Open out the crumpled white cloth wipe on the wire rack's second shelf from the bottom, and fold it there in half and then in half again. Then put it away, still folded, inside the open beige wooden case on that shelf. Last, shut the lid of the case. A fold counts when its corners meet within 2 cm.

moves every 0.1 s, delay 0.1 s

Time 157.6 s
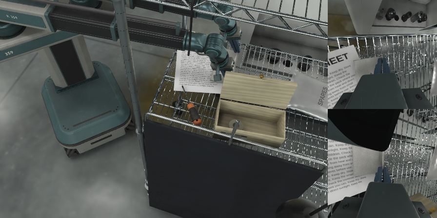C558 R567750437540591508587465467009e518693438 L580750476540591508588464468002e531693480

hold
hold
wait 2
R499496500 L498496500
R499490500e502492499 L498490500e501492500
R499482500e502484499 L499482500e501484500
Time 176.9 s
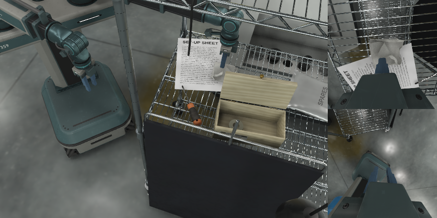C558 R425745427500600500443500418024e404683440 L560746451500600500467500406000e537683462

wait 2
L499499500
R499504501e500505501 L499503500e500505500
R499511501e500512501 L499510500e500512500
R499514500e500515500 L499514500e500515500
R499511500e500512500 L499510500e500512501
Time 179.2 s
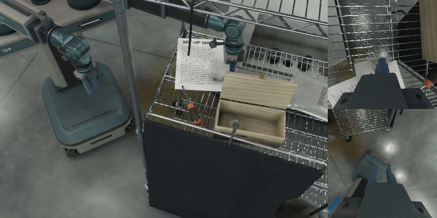C558 R425751427500600500443500418024e404688440 L568749434511597477466482408000e539688460

L501494496494500497500
L499497499
hold
hold
hold
R499501500 L499500501
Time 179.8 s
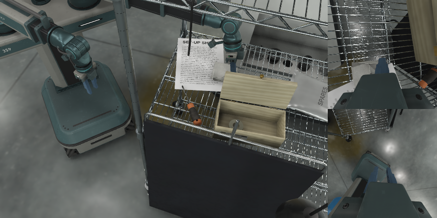C558 R425751427500600500443500418024e404688440 L569747432515593468465475410000e537688464

R499502500 L499501501
hold
L499499500
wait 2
L502498503501499497529
L504497507502499494500
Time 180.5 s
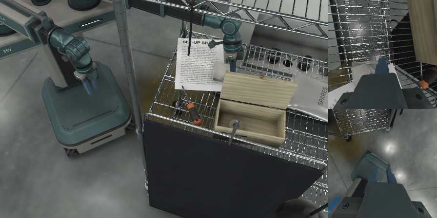C558 R425751427500600500443500418024e404689440 L569747433516593468465475410000e537689464

L506497511504499492500
L507497514506498491500
L503499515508498494500
L498502515509498499500
L494505511508499506500
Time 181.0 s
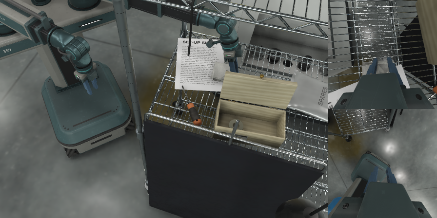C558 R425751427500600500443500418024e404689440 L572748439528594479465489407029e532689464

L492506507505500511500
L493505504504501514500
L493504501504501514500
L493502496504501513500
L492500493503500511500
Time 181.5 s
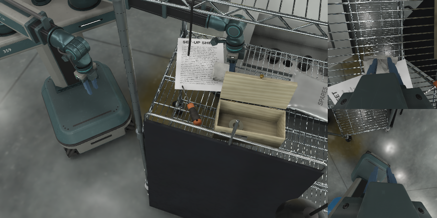C558 R425751427500600500443500418024e404689440 L569751442507599488467491406029e541689461

L492499490503500507500
L492499488503500503500
L492499488505500500500
L493499489506500499500
L494499492505500498500
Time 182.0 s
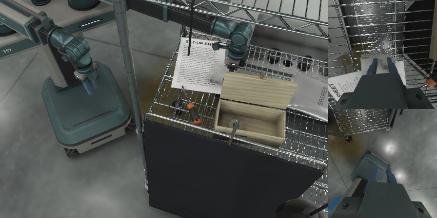C558 R425751427500600500443500418024e404689440 L565752435498600496467495406029e545689452

L496498495503500498500
L497498498502500499500
L499498499
hold
hold
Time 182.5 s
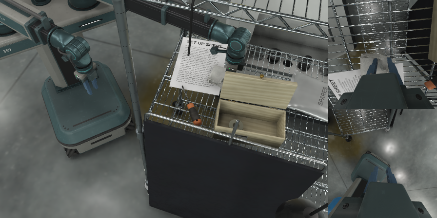C558 R425751427500600500443500418024e404689440 L564752433500600501468501405029e542689446

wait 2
R499497501 L499496501
R499490501e500491501 L499489501e500491501
R499482500e500483500 L499481501e501483500
R499478500e500479500 L499477500e501479500
R499479501e500480500 L499478500e501480500
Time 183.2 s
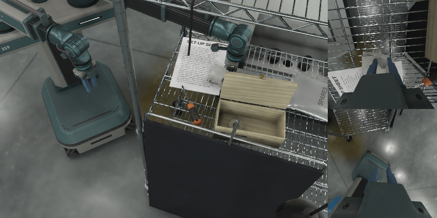C558 R425747427500600500443500418024e404685440 L564747433500600500468500405029e542685446

R499486501e500487501 L499485500e500487500
hold
R499499500
hold
hold
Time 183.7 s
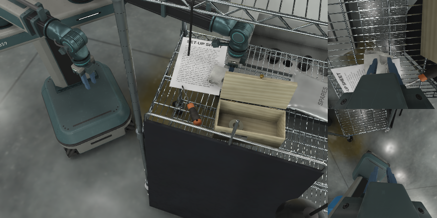C558 R425742427500600500443500418024e404679440 L564742433500600500468500405029e543679446

L493498501500503500497
L486498501500505500500
L479498501500507500500
L476498501499508500500
L480498501499507500500
L486498501500505500500
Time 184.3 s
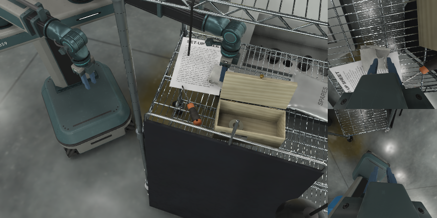C558 R425742427500600500443500418024e404679440 L556742433500600500458500409026e535679447

L492498500
hold
hold
hold
R499501501 L499500501
R499508501e500509500 L499507501e501509501
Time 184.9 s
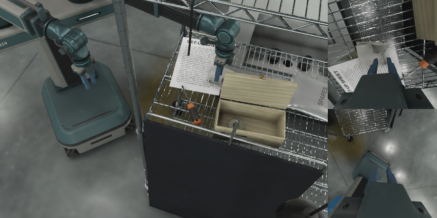C558 R425742427500600500443500418024e404679440 L553742433500600500454500411026e532679447

R499516500e500517500 L499515501e501517500
R499521500e500521500 L500520500e501521500
R499520500e500521500 L500519500e501521500
R499514501e500515500 L499514500e500515500
R499505501
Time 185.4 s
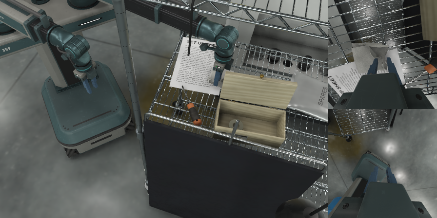C558 R425751427500600500443500418024e404688440 L553751434500600500454500411026e532688447

hold
R499498500
hold
hold
L499499501500500500474
hold
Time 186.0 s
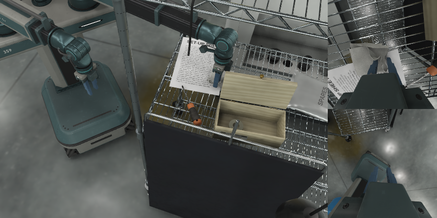C558 R425752427500600500443500418024e404689440 L553752433500600500454500411026e532689447

hold
hold
hold
hold
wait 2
L500498501503500496500
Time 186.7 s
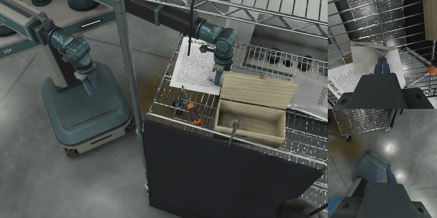C558 R425752427500600500443500418024e404689440 L553752434500600500454500411002e532689448

L500497502507500492500
L500495503511500488500
L502491505514500485500
L503487508516500483500
L505483511516500483500
